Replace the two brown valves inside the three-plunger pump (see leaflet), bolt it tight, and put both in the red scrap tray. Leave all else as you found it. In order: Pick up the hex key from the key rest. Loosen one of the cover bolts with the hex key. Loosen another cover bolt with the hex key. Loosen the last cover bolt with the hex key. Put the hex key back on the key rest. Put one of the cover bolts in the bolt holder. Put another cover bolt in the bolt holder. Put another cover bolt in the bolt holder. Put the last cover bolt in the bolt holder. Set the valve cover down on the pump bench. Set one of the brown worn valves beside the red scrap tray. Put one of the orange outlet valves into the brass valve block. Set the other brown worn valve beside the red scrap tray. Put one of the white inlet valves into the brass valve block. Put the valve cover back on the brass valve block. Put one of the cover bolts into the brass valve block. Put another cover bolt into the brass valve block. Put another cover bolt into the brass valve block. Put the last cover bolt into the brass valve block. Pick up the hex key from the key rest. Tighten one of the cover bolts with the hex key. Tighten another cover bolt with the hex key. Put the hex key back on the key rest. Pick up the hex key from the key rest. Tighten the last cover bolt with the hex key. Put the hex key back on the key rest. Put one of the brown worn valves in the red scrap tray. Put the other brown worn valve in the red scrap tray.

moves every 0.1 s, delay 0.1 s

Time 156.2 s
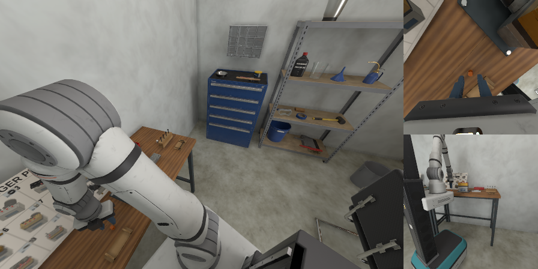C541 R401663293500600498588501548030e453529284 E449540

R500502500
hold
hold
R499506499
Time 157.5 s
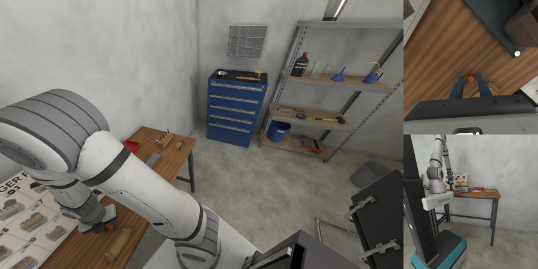C541 R401670293500600498588501548030e447532285 E449540

hold
hold
hold
hold
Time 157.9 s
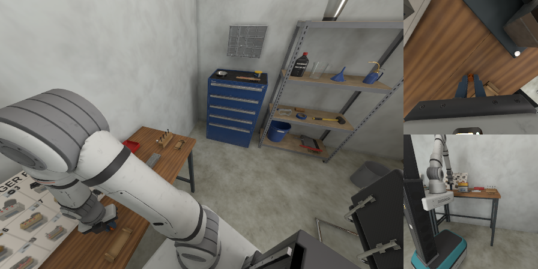C541 R401670293500600498588501548013e447532285 E449540

hold
R500495500
R500486501
R501472504
R502458508
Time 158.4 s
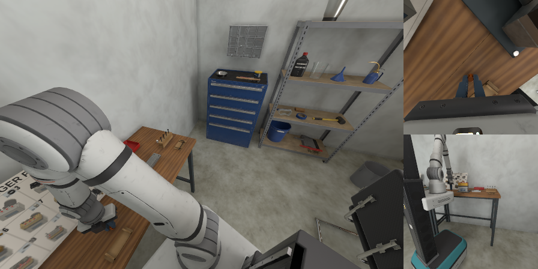C541 R401666294500600498588501548012e452530285 E449540

R505450516
R508447526
R512448536
R516450542
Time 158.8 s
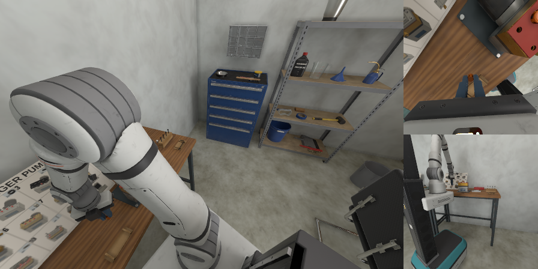C541 R403646301499600497588502548012e469523285 E449540

R517454548
R517459554
R515467561
R514477565
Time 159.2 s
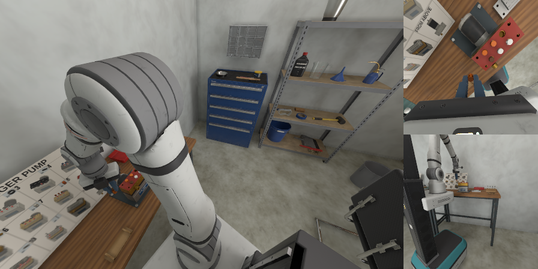C541 R410628321499600497588502548012e480521286 E449540

R513493561
R512512552
R509524536
R506526519
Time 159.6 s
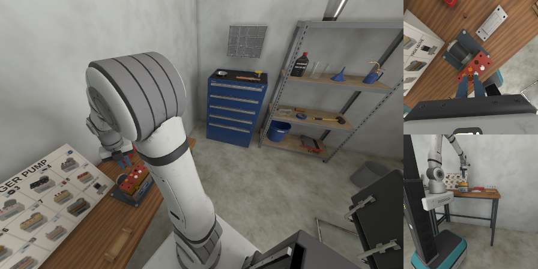C541 R415627343500600497588502548012e476523294 E449540

R503520506
R501510500
hold
hold
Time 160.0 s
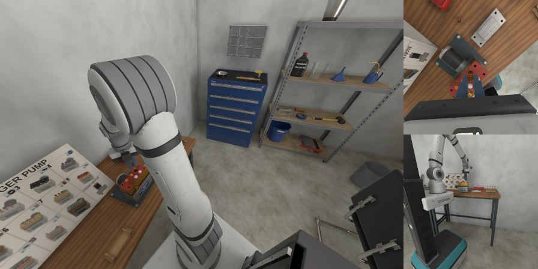C541 R416634346500600498588501548012e474524296 E449540

R499504500
R499508501
R500509501
R501507501
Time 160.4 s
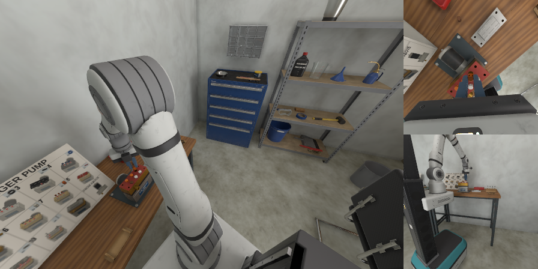C541 R416636346500600498588501548012e473524297 E449540

R500505500
R500504500
R500504500
R501504500
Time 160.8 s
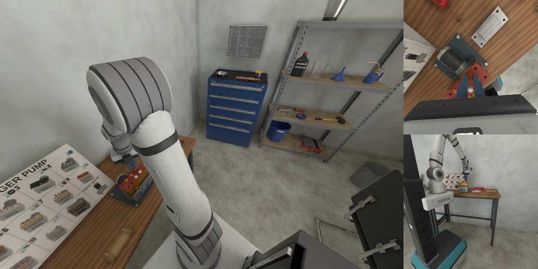C541 R416638347500600498588501548012e472524298 E449540

hold
hold
R500498500
R500494499
R500490499
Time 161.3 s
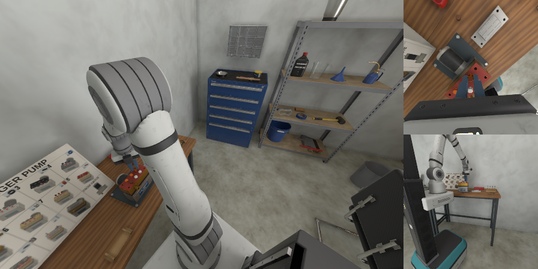C541 R416638346500600498588501548012e472524298 E449540

R500490499
R500493500
hold
hold
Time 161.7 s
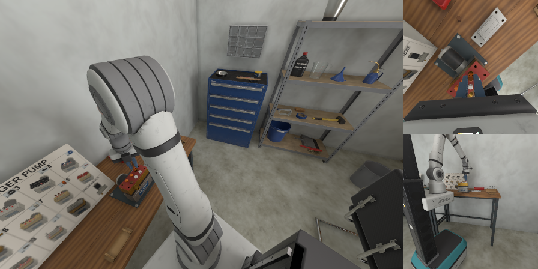C541 R416635346500600498588501548012e473524297 E449540

hold
R500503500
R501505500
R501507500
R500506501
